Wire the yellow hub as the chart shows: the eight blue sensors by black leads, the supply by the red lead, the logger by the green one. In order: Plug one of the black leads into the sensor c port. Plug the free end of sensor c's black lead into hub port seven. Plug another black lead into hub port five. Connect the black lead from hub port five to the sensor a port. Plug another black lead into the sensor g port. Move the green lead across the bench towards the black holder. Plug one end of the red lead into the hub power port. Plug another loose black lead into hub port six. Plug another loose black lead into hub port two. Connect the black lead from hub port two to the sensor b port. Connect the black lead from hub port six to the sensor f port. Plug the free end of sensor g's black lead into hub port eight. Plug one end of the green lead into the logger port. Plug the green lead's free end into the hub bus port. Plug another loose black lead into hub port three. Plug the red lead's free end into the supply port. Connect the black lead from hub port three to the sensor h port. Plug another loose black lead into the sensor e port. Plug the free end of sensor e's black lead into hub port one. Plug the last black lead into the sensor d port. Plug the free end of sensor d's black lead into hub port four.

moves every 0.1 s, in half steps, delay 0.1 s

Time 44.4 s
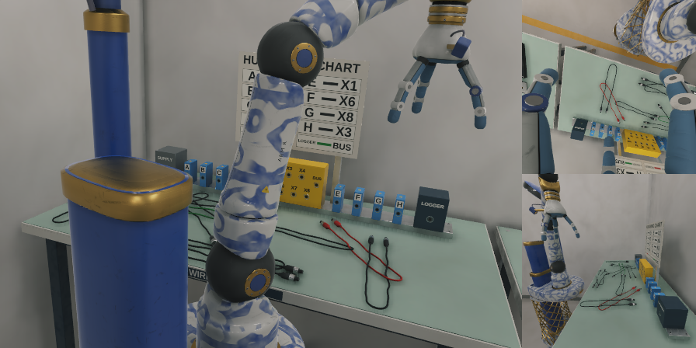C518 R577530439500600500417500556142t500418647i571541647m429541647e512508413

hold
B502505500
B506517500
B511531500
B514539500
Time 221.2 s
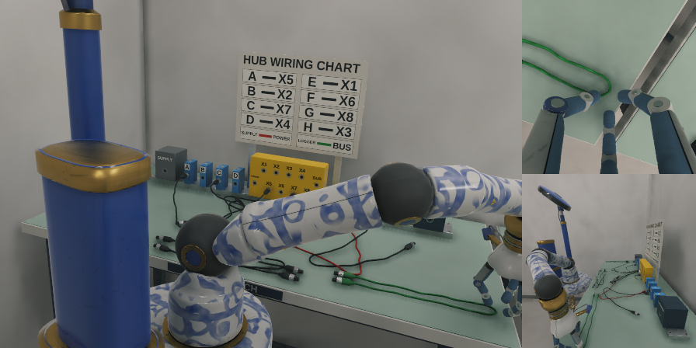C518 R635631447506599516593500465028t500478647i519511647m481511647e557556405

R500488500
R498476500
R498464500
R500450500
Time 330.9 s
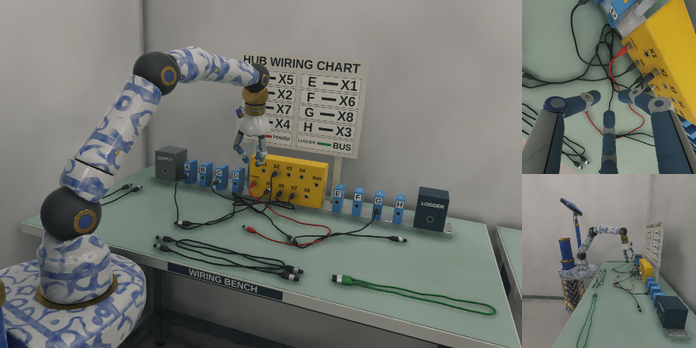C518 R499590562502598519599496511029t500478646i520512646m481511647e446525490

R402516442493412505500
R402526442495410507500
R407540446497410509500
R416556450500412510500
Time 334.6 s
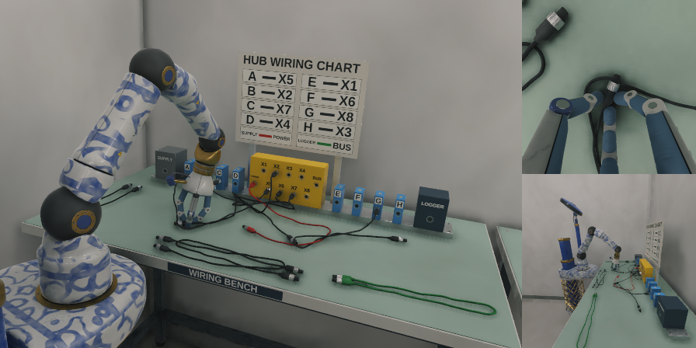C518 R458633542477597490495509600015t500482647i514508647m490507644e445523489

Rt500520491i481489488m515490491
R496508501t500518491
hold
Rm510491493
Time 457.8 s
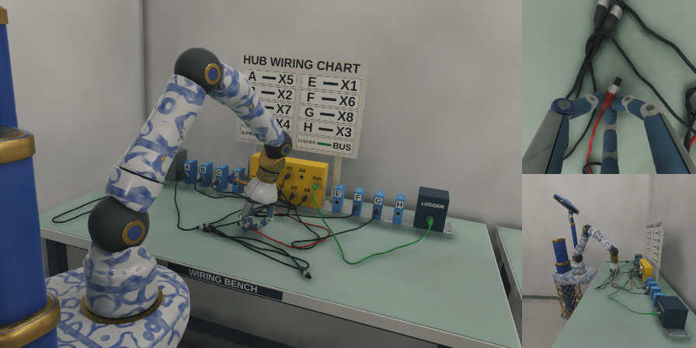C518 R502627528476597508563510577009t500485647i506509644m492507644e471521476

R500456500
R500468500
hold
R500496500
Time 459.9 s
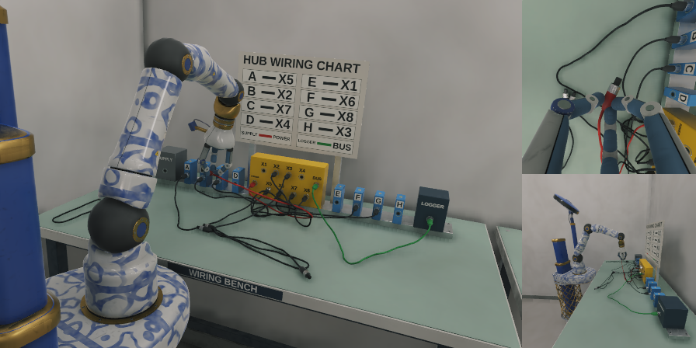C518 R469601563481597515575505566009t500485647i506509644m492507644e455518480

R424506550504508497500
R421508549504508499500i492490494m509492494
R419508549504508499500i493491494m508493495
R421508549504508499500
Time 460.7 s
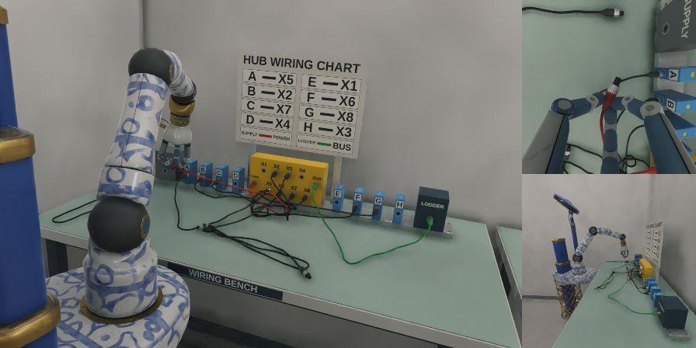C518 R438604583485597520582500558009t500485647i506509644m492507644e444523491

R463504521
R480502512502502500500i493491494
R492500503
hold
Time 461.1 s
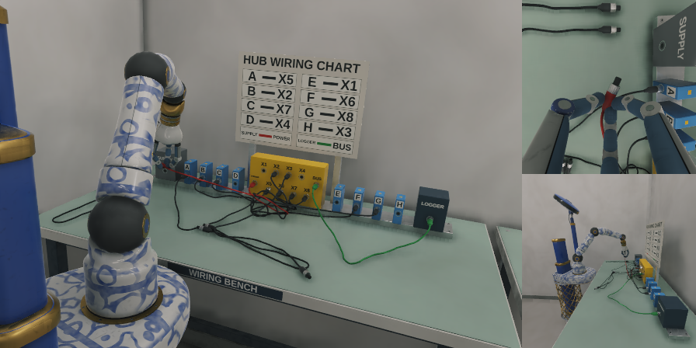C518 R431605587486597521583500556009t500485647i506509644m492507644e441526495

hold
hold
R496500503500504500500
R493502507500510500500
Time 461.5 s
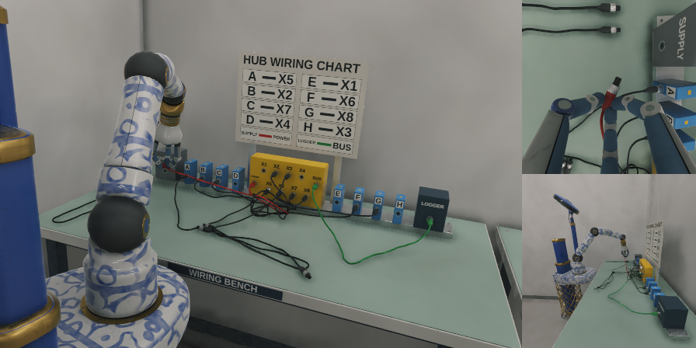C518 R431605587486597521583500555008t500485647i506509644m492507644e440525495

R488506512500516500500
R485510517500522498500
R482512522502528498500t500514494i492490494m509492494
R478514524502534498500t500515492i490489492m511491492
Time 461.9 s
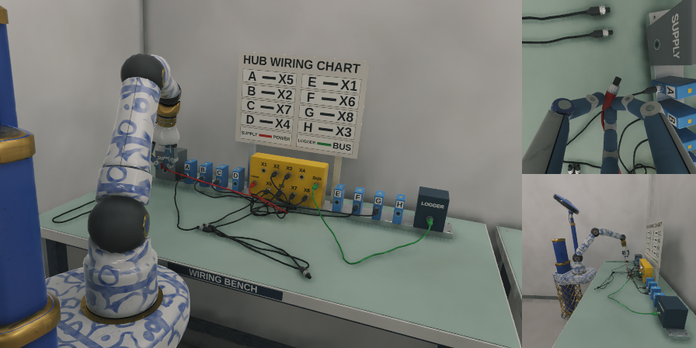C518 R429606590490597523590499544009t500485647i506509644m492508644e438527496

R476516527504538499500t500517492i488488491m512489491
R477518529504538499500t500517491i486487490m513488490
R479518528504538499500
R479518528504536499500t500517491
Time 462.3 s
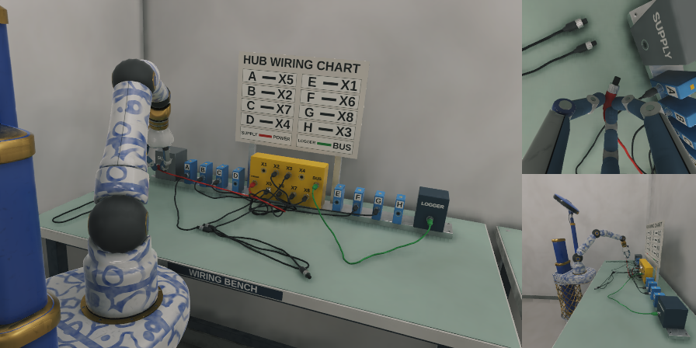C518 R425610595497596526598498519008t500486647i506509644m493508644e432530500

R479520528506536499500
R481522528506538499500
R483524528508538499500
R483526528508538501500
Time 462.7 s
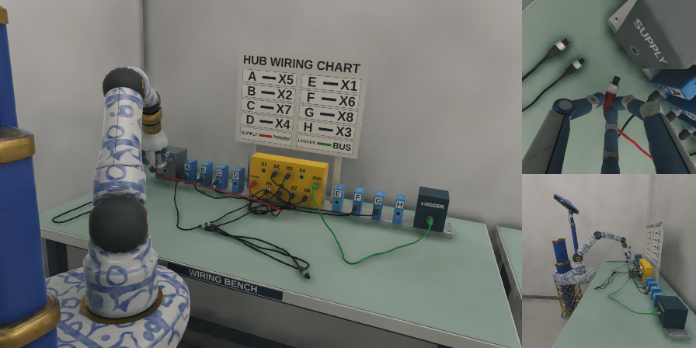C518 R421614601505595529600497492008t500486647i507509644m494508644e425535504

R486526525508536501500
R488526524508536501500
R492524522508532501500
R495522517508524501500
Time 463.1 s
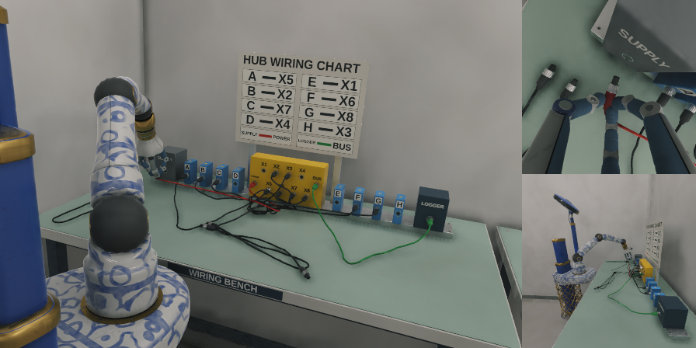C518 R419620607513594533594499465008t500486647i507509645m494508644e418543508

R498516511506518501500
R499510506504512501500
Rt500513494i492490494m507492495
hold
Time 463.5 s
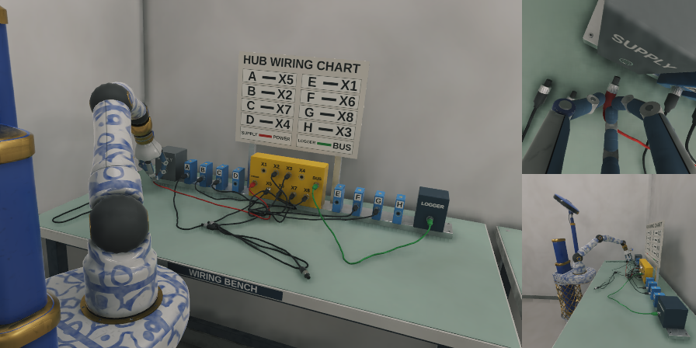C518 R419622609515593534590501457007t500486647i507509645m494508644e416545509

hold
hold
R500500500
hold
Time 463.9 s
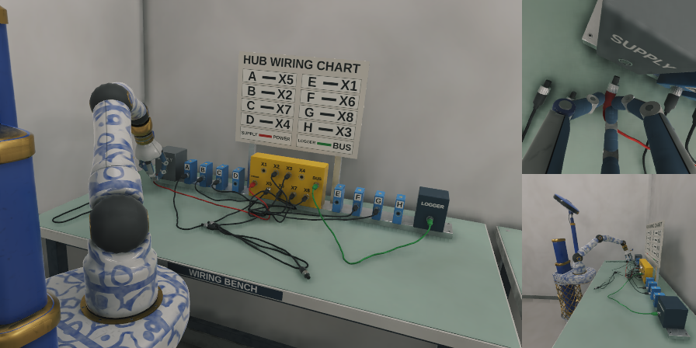C518 R419622609515593534590501457008t500485647i507508645m494508644e416545509

R500498502500502500500
R504494513496510503500
R508492523492516503500
R508494523494512503500
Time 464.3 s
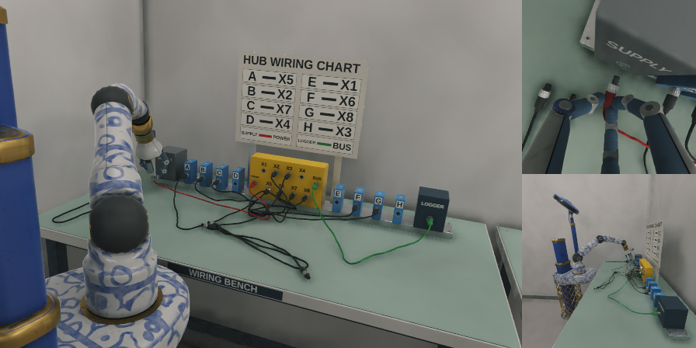C518 R419621611516593532588501453008t500485647i507508645m494508644e416547510

R505498515t500514493i490490493m508491494
R504498509i491490494m507492495
R503500508
R503500506
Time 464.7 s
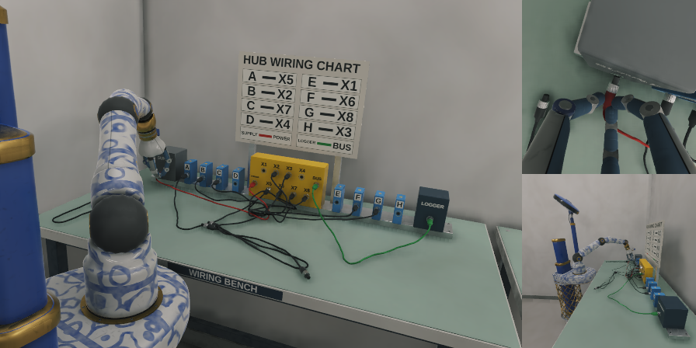C518 R420621614516594530586501450008t500485647i507508645m494508644e418554515

R503500504
R503498504
R503498506
Rt500515493i489489492m509491494
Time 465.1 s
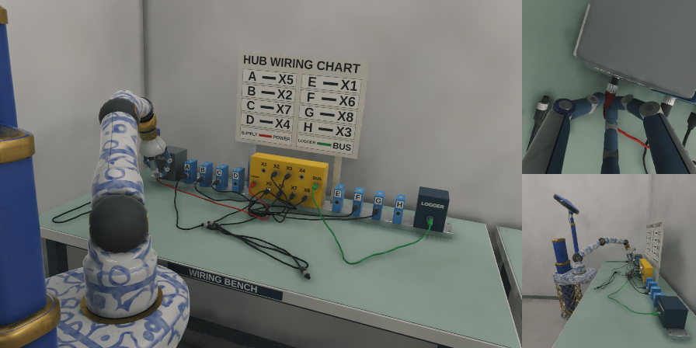C518 R420621614516594530587501450007t500485647i507508645m494508644e418555515

Rt500517492i487488490m511490492
R502498502t500518491i486487489m512489491
hold
hold
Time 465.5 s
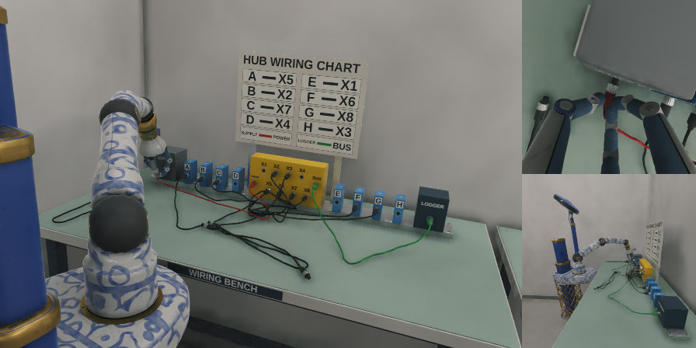C518 R420621614516594530587501450007t500486647i507508645m494508644e418555515

hold
hold
hold
R503496504t500521488i482485485m515487487
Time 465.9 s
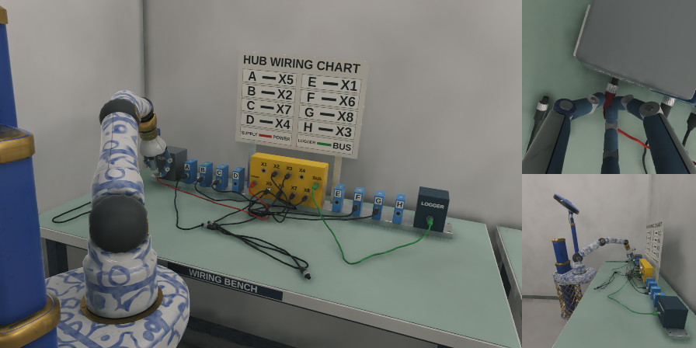C518 R420621614516594530587501450007t500486647i507508645m494508644e418555515

R505492507t500525485i477482480m521484482
R506492509t500526484i476481479m522483481
R508494509i476481478
R508494511m522483480
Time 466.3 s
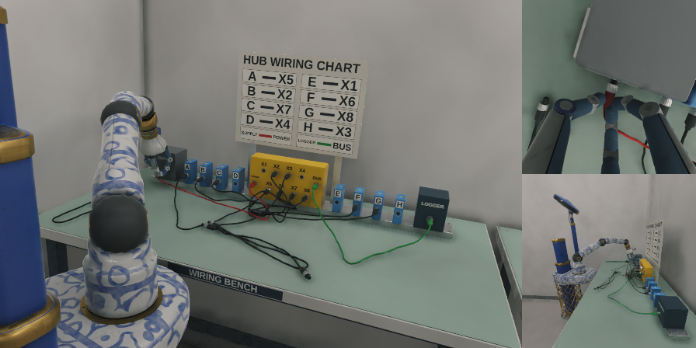C518 R421620615516594529587501450007t500486647i506509645m494508644e419556516

R510496512
R513498516
R513496518
R513496516t500526484
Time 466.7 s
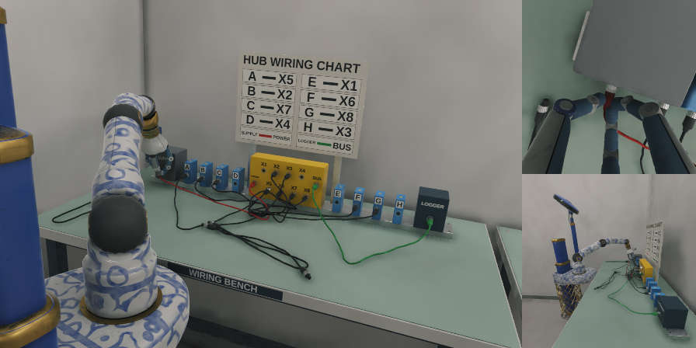C518 R421620616516594529587501450007t500486647i505509645m494508644e420559517

hold
R512498512
R510498510
R507500505
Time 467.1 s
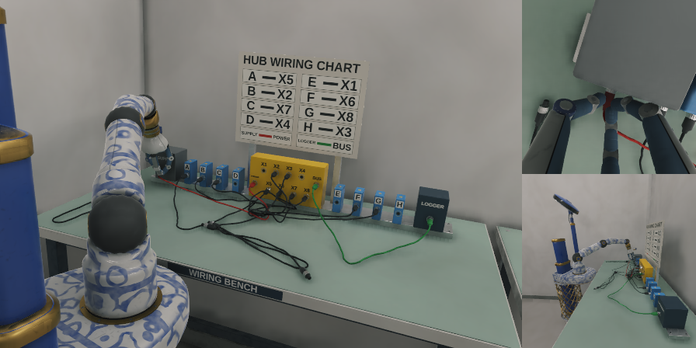C518 R421619617515594529587501451007t500486647i504509644m494508644e421561518

R502500500
R502500498
R499500496
hold
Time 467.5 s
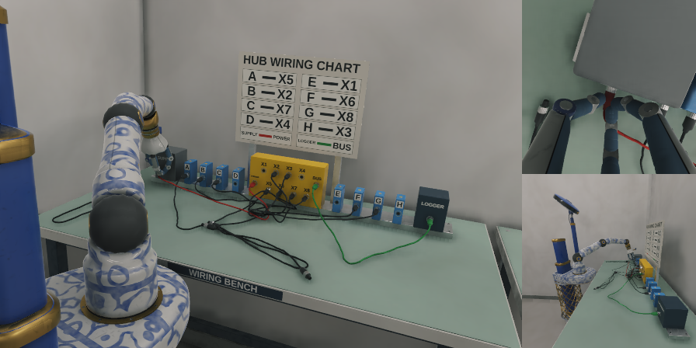C518 R421620616516594530587501450006t500486647i505509645m494508644e420558517

hold
R502498500i476482479m522483481
R502498502t500519489i484487486m515488488
Rt500504496i500496496m500496498
R500496500t500493500i511503502m488503503
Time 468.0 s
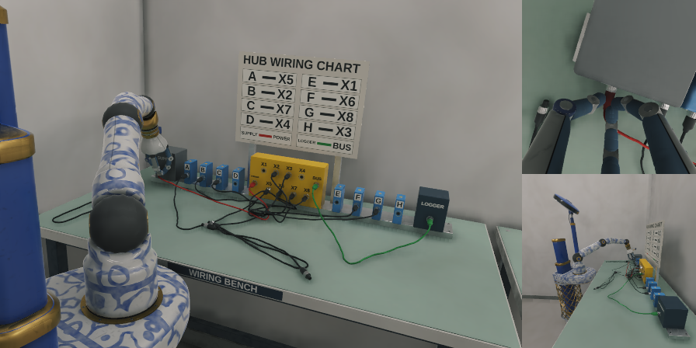C518 R421620616516594530587501450007t500486647i505509645m495508644e420558517

R499492496t500492500i512503502m487504503
R496486491t500492501i511503503m486504504
R494474487t500496500m490502502
R493460483t500499500m493501501
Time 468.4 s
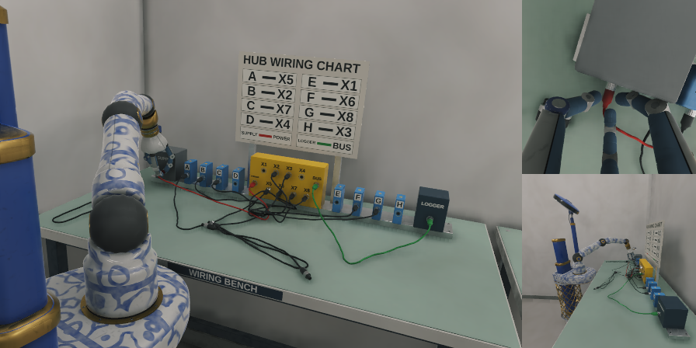C518 R421618616516594530586501450024t500478647i516511646m484511646e419556516

R489440472t500501500m497500500
R482428458m501499500
R476428443m503499500
R474440438
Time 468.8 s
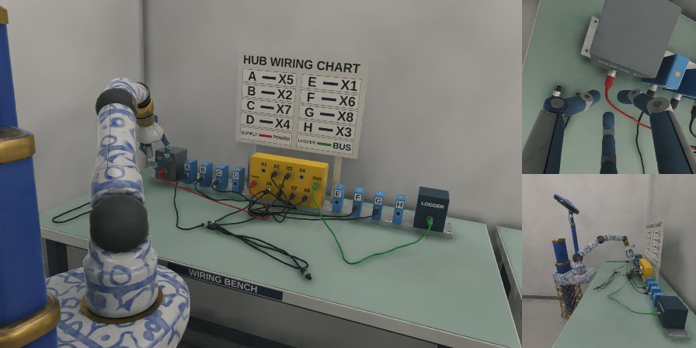C518 R418607610516594531586502450030t500478647i519511647m478512647e417546510

R478456443
R484474456498500498500
R491488475
R496496491
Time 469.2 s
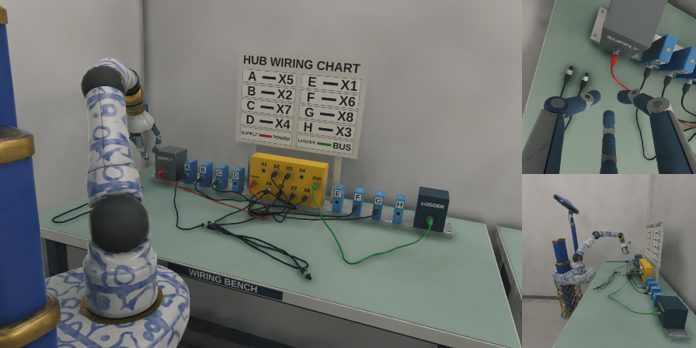C518 R414597598516594531586502450028t500478647i519511647m481511647e415534499

hold
hold
hold
hold
